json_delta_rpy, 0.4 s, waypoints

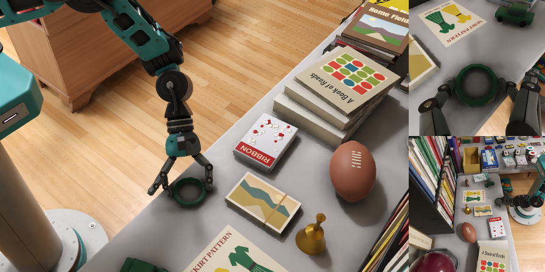R 513 267 13, 57 -48 -67, -65 -76 -1, 73, tips 0 -45 122, 19 82 112, 0 42 123, -19 82 112. Camera 858 -82 756, -42 50 -76, 77 64 -1

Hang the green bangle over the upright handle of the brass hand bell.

{"arm": {"position": {"x": 0.1, "y": -0.7, "z": 10.6}, "rotation": {"roll": 0.7, "pitch": -0.1, "yaw": -0.5}, "grip": 0.53, "thumb": {"thumb_x": 0.0, "thumb_y": 8.1, "thumb_z": 0.6}, "index": {"index_x": 0.0, "index_y": -4.0, "index_z": 3.2}, "middle": {"middle_x": 0.0, "middle_y": -17.5, "middle_z": -1.4}, "ring": {"ring_x": 0.0, "ring_y": -4.0, "ring_z": 3.2}}}
